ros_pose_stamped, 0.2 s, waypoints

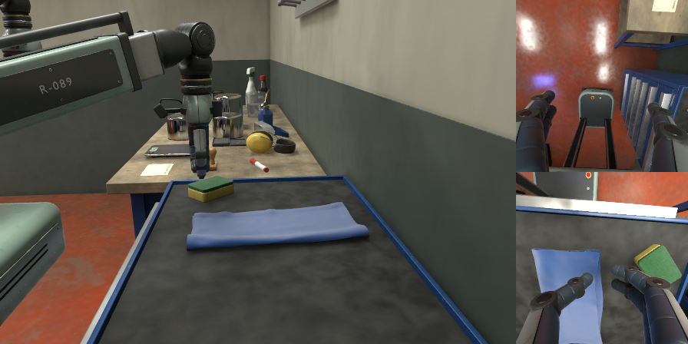R 359 -488 107, 0 1 -100, 99 12 0, 25, tips 0 -21 145, 12 20 146, -12 21 146. L 611 -53 242, 0 0 -100, 0 -100 0, 126, tips 0 75 145, 12 -74 147, -12 -74 147. Camera -450 -571 335, 96 -4 -29, -4 -100 -2
right_pose: {position: {x: 0.3587, y: -0.4880, z: 0.1071}, orientation: {x: -0.662, y: -0.749, z: -0.003, w: 0.001}}
right_gripper: {position: 0.0248}
right_thumb: {thumb_x: 0.0000, thumb_y: -0.0215, thumb_z: 0.1452}
right_index: {index_x: 0.0115, index_y: 0.0202, index_z: 0.1464}
right_middle: {middle_x: -0.0115, middle_y: 0.0205, middle_z: 0.1464}
left_pose: {position: {x: 0.6106, y: -0.0533, z: 0.2421}, orientation: {x: -1.000, y: 0.000, z: 0.000, w: 0.001}}
left_gripper: {position: 0.1261}
left_thumb: {thumb_x: 0.0000, thumb_y: 0.0752, thumb_z: 0.1454}
left_index: {index_x: 0.0115, index_y: -0.0741, index_z: 0.1465}
left_middle: {middle_x: -0.0115, middle_y: -0.0741, middle_z: 0.1465}

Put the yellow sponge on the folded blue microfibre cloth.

right_pose: {position: {x: 0.3628, y: -0.4884, z: 0.1067}, orientation: {x: -0.655, y: -0.755, z: -0.001, w: 0.000}}
right_gripper: {position: 0.0268}
right_thumb: {thumb_x: 0.0000, thumb_y: -0.0255, thumb_z: 0.1452}
right_index: {index_x: 0.0115, index_y: 0.0242, index_z: 0.1465}
right_middle: {middle_x: -0.0115, middle_y: 0.0244, middle_z: 0.1464}
left_pose: {position: {x: 0.6106, y: -0.0534, z: 0.2421}, orientation: {x: -1.000, y: 0.000, z: 0.000, w: 0.001}}
